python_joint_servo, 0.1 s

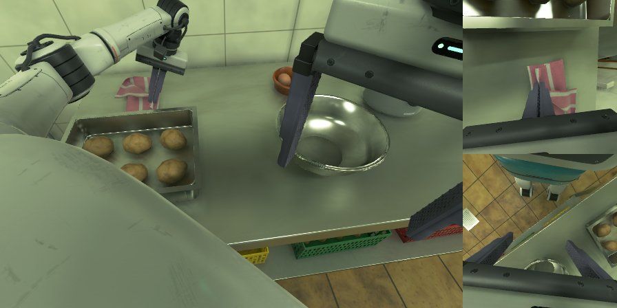R joints 118 9 -80 101 -60 97 -83, 304 26 254, 0 0 -100, 0 100 0, 128. L joints 68 55 -59 55 -126 108 -142, 452 601 24, -30 30 -91, -65 63 42, 3. Torso joints 371. Camera 131 46 455, 51 39 -77, 60 -80 0
right.servo_j([2.065, 0.160, -1.403, 1.770, -1.040, 1.694, -1.456])
right.gripper.move(0.128)
left.servo_j([1.178, 0.966, -1.038, 0.968, -2.208, 1.889, -2.471])
left.gripper.move(0.003)
torso.move(0.371)

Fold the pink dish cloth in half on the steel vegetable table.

left.servo_j([1.184, 0.958, -1.039, 0.951, -2.209, 1.892, -2.482])
left.gripper.move(0.025)
